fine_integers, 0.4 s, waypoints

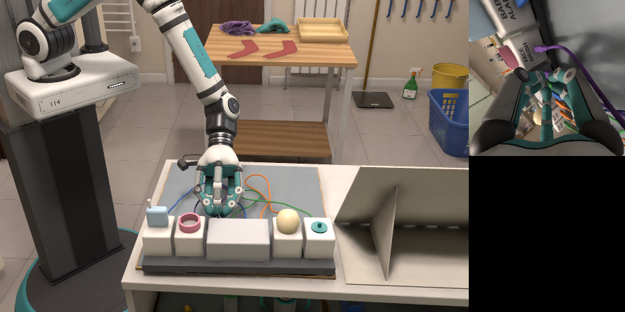R 686 81 928, 58 -55 -60, 52 82 -25, 19, tips 0 -18 147, 16 -5 146, 10 14 146, -10 14 146, -17 -6 147. Base. Camera 1299 -414 1560, -64 56 -53, 67 75 0
68572,8115,92828,5055,22211,-5865,1929,0,-1802,14711,1610,-512,14605,1022,1395,14638,-1026,1433,14602,-1711,-584,14668,0,0,0

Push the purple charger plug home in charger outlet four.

68716,7975,92014,5002,22238,-5809,1896,0,-1799,14659,1608,-526,14588,1042,1402,14638,-1051,1457,14618,-1761,-593,14675,2,-5,-1
